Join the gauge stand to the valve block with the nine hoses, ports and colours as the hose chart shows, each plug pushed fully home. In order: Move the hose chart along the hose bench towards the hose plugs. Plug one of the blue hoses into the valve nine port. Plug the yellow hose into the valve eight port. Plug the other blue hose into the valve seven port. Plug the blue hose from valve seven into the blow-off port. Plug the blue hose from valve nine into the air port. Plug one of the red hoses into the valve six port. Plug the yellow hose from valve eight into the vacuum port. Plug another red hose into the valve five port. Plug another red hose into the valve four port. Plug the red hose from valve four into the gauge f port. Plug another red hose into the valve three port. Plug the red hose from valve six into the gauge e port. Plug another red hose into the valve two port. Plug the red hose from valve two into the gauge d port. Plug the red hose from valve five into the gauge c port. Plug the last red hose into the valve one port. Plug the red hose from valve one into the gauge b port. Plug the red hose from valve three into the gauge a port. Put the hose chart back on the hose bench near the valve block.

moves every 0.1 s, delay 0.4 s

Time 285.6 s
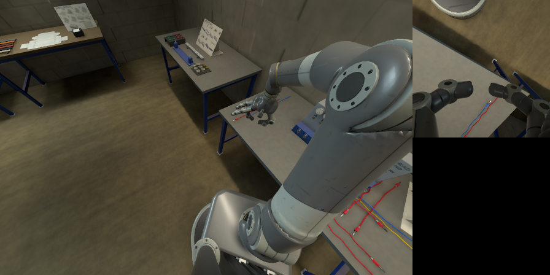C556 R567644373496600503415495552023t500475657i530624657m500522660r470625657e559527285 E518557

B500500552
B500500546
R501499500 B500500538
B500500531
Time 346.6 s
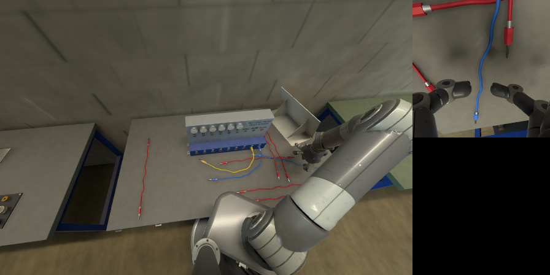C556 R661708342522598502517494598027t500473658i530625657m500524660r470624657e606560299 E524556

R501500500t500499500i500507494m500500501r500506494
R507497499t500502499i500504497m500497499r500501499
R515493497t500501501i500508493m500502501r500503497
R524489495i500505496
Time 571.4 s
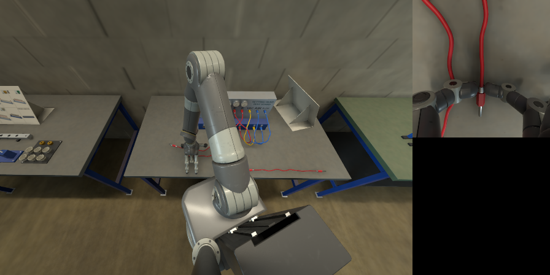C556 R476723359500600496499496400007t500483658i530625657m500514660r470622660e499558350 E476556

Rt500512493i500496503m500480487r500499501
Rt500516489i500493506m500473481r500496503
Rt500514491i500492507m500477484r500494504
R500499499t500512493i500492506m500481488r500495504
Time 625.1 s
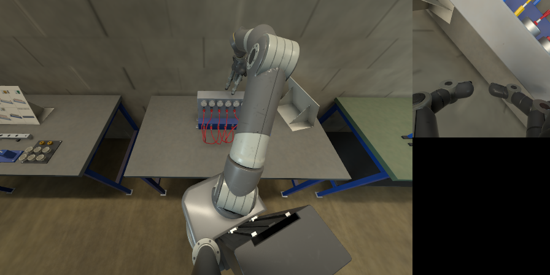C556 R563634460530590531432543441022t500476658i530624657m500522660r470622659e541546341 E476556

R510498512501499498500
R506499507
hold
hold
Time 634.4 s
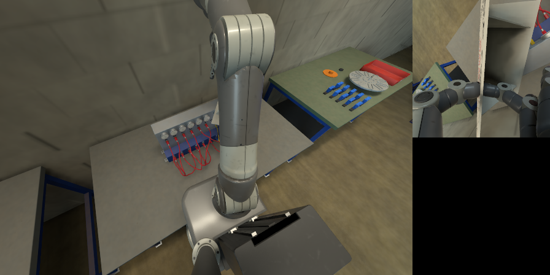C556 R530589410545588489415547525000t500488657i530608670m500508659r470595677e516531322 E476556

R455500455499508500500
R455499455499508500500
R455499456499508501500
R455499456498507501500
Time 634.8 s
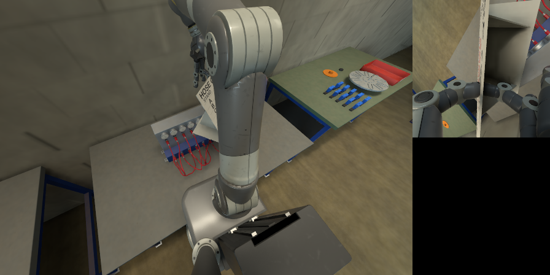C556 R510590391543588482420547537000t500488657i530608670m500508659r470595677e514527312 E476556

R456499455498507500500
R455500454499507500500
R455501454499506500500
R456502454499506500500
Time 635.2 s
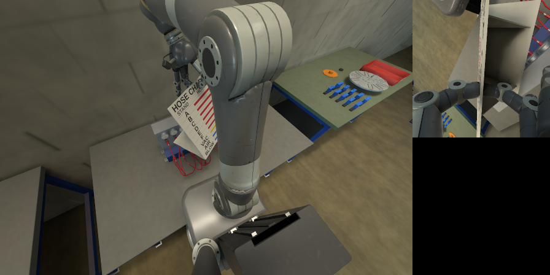C556 R490590371541589477424546546000t500488657i530608670m500508659r470595677e512524303 E476556

R457503455499506500500
R457505455499506501500
R457508454499505501500
R459512454499505500500
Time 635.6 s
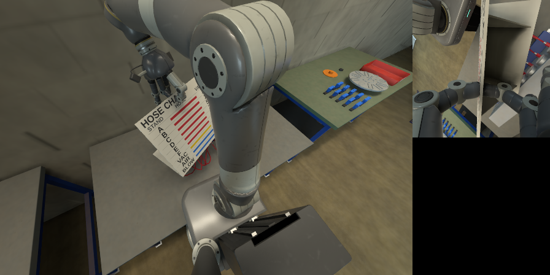C556 R471590351539588473429547553000t500488657i530608670m500508659r470595677e510523297 E476556

R460516455499505500500
R461521456499505501500
R463526456499504501500
R467532458499504501500
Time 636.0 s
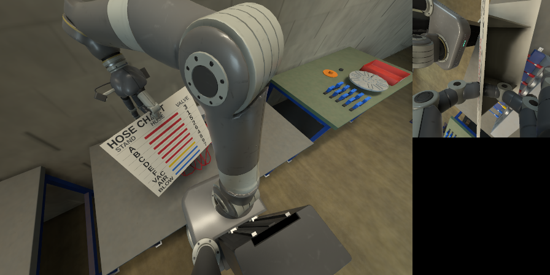C556 R452593331536588470433547558000t500488657i530608670m500508659r470595677e507522294 E476556

R470538461499503501500
R474544465499503501500
R478548467500503501500
R482551470500503502500
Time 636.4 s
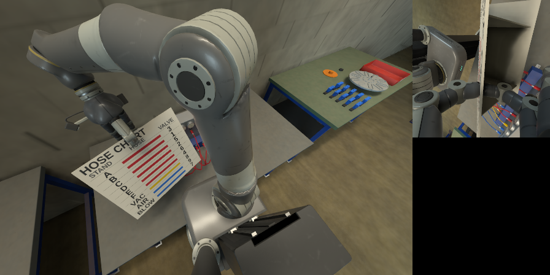C556 R435603312535588468437547562000t500488657i530608670m500508659r470595677e501524295 E476556

R485553474499503502500
R489551479
R492549484500503501500
R495544486500503501500
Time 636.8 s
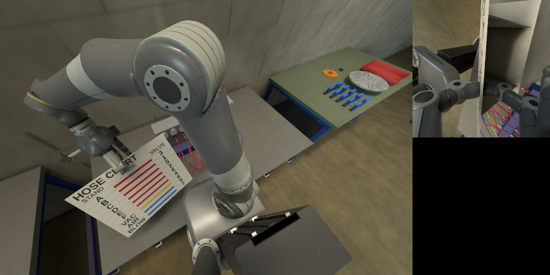C556 R425624296534588467440548564000t500488657i530608670m500508659r470595677e492527297 E476556

R498540489500503502500
R499536492500503502500
R501531495500503501500
R507519502
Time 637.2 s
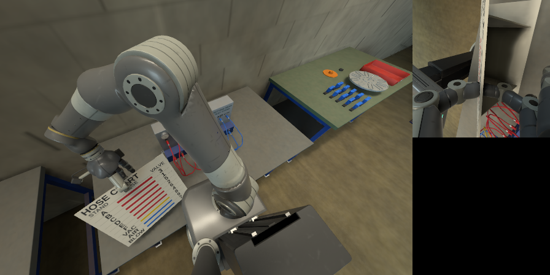C556 R420646288532588465442548566000t500488657i530608670m500508659r470595677e482532301 E476556

R515508509
R520502513
R521500514
R520500515
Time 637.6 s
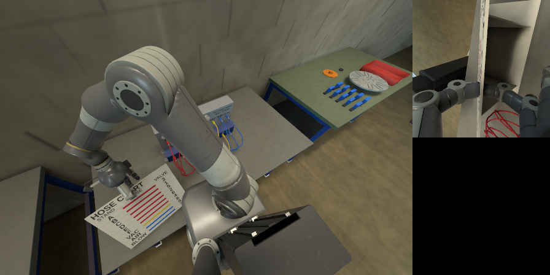C556 R420661285530588464444547568000t500488657i530608670m500508659r470595677e476537303 E476556

R520500515
R521500515
R521500514
R518500512
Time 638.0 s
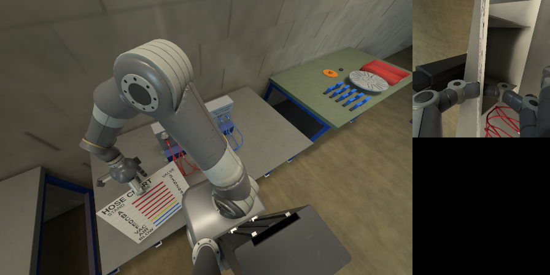C556 R428662290529589464444547569000t500488657i530608670m500508659r470595677e479535304 E476556

R515500510
R511500509
R508500507
R505502503
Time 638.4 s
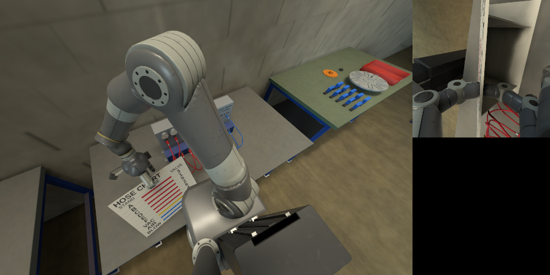C556 R437663297529589464444547569000t500488657i530608670m500508659r470595677e485532305 E476556

R502504501t500520486m500469476
hold
hold
hold
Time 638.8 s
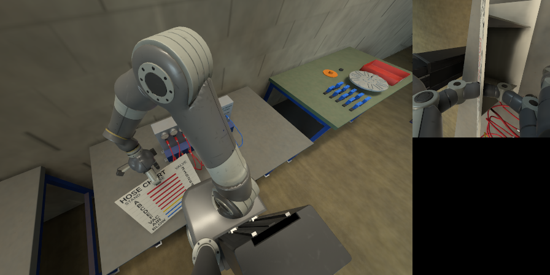C556 R442663300529589464444546569000t500488657i530608670m500508659r470595677e487531305 E476556

R500500500t500515490m500475483
R500500500t500505497m500490495
Rt500499500m500500501
Rt500498500m500502500
Rt500497500m500503500
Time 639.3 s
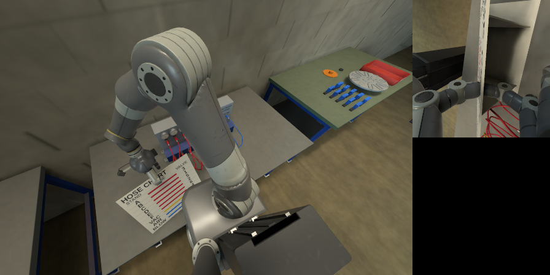C556 R442664300530588464444547569000t500489657i530608670m500508659r470595677e487531306 E476556

Rt500496499m500504499
Rt500493500i500508494m500507500r500514492
Ri500511492m500506500r500517491
Rt500497501i500509493m500504500r500519489
Rm500501500r500515489
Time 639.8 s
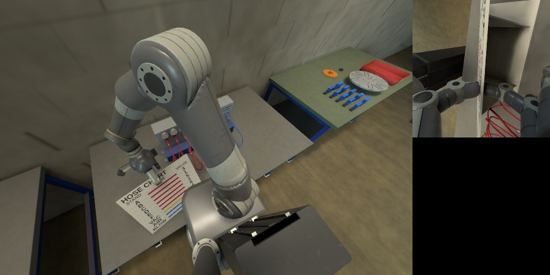C556 R442664300530588464444547569001t500486657i530608670m500511660r470595677e487531306 E476556

R500499500i500505496r500508493
R499495502i500506495r500505496
R497490504
R494483507i500505496
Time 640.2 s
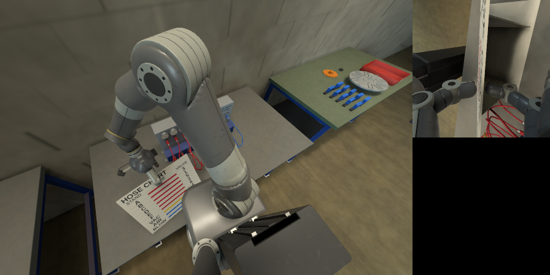C556 R442664300530588464444547569013t500480657i530615665m500517660r470612668e487531306 E476556

R493478508i500505496r500505496
R497478505501500501500r500505495
R501478500502500502500t500496500i500505496m500504500
R504472495504500503500t500495500m500505500r500504496
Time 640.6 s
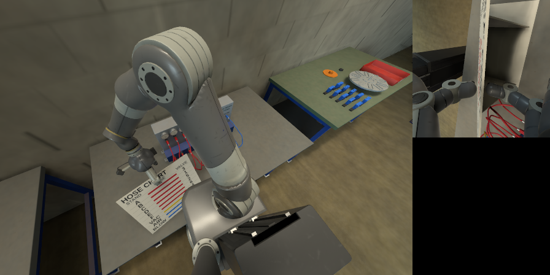C556 R441662301530588464444547569013t500481658i530618663m500517660r470618663e488531305 E476556

R505465492505500504500r500503497
R506463491505500504500i500502498r500503497
R506466492505500504500
R504471494505500503500r500503497
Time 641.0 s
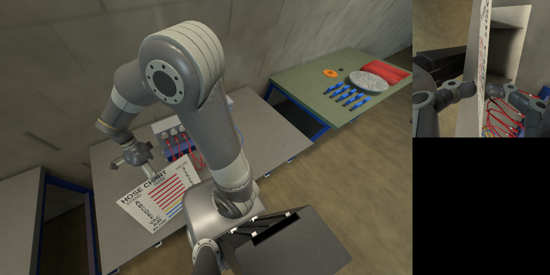C556 R440652303528590465444544570014t500480658i530623659m500518660r470620661e493528301 E476556

R503477495504500502500r500506495
R503484496502500502500
R502490497501500501500
R501495499
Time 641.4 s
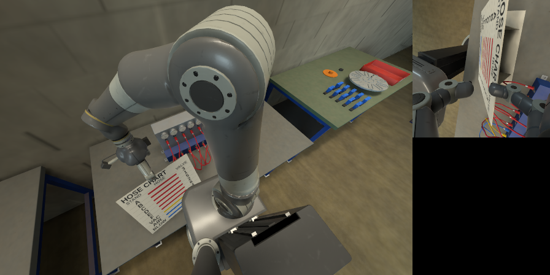C556 R442637300521594473441534573022t500476658i530623659m500522660r470619662e507522288 E476556

hold
hold
hold
hold
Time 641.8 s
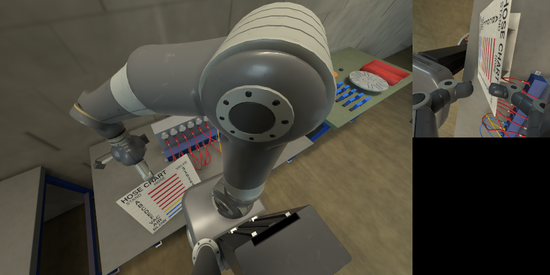C556 R443629298518596477440529575023t500476658i530623659m500522660r470623658e514520281 E476556

hold
hold
hold
hold
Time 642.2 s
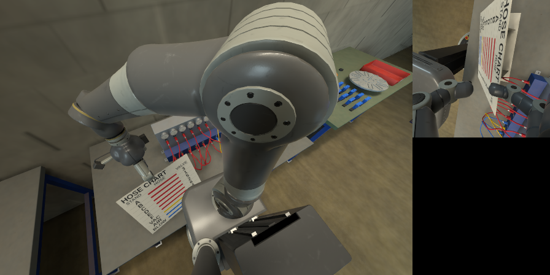C556 R443629298518596477440529575023t500476658i530623659m500522660r470624657e514520281 E476556

hold
hold
hold
hold
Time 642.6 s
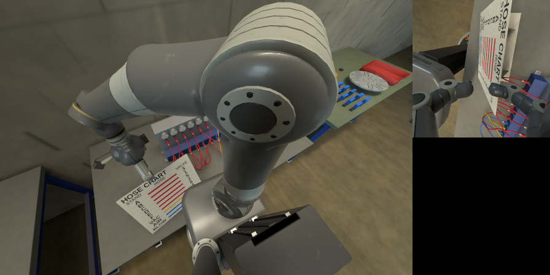C556 R443629298518596477440529575023t500476658i530623659m500522660r470624657e514520281 E476556

hold
hold
hold
hold
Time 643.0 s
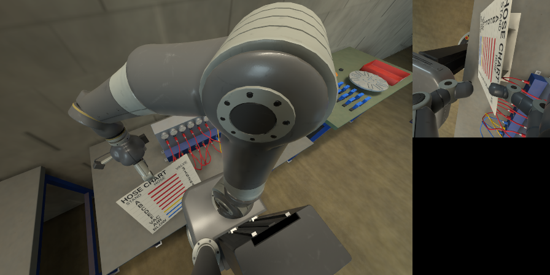C556 R443629298518596477440529575023t500476658i530623659m500522660r470624657e514520281 E476556

done
